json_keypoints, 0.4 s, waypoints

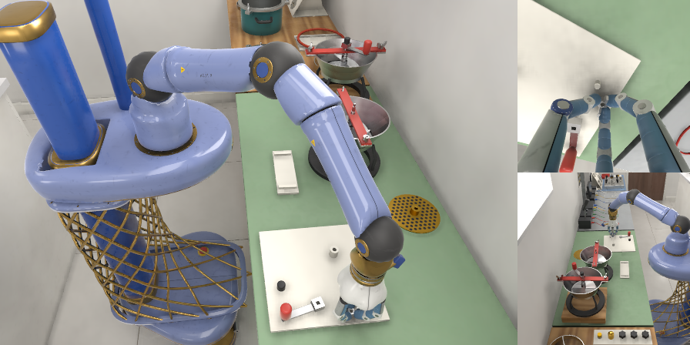R 453 -442 25, 1 -1 -100, -7 -100 1, 9, tips 0 -13 146, 10 6 145, -11 8 146. Base. Camera 234 -757 755, 6 71 -70, 100 -9 -1
{"arm": {"points": [452.5, -440.6, 144.7, 454.3, -427.2, 24.6, 452.3, -456.5, 24.9], "thumb": [0.0, -13.3, 146.2], "index": [9.6, 5.9, 144.8], "middle": [-11.0, 8.0, 146.0]}, "base": [0.0, 0.0, 0.000]}

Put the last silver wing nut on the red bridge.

{"arm": {"points": [452.7, -440.6, 153.7, 454.1, -431.9, 33.6, 452.8, -451.9, 33.8], "thumb": [0.0, -4.8, 142.1], "index": [4.5, 2.0, 141.9], "middle": [-3.0, -1.0, 141.0]}}
